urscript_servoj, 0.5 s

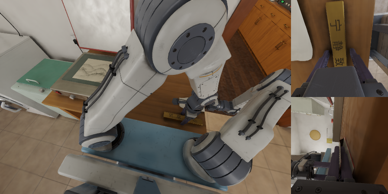R joints 39 72 97 50 97 99, 595 -205 797, -3 100 -1, 0 -1 -100, 2. L joints -61 31 117 0 32 -29, 465 -151 798, 0 0 -100, -100 0 0, 54. Torso joints 608. Camera 227 15 1335, 52 12 -84, 22 -98 0
servoj([0.6849, 1.2506, 1.6927, 0.8666, 1.6900, 1.7220]) # right
rq_move(249) # right
servoj([-1.0649, 0.5433, 2.0463, 0.0074, 0.5511, -0.5094]) # left
rq_move(84) # left
set_torso([0.608])

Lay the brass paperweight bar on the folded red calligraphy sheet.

servoj([0.6843, 1.2661, 1.6808, 0.8656, 1.6858, 1.7200]) # right
rq_move(255) # right
servoj([-1.0629, 0.5349, 2.0405, 0.0074, 0.5647, -0.5116]) # left
rq_move(176) # left
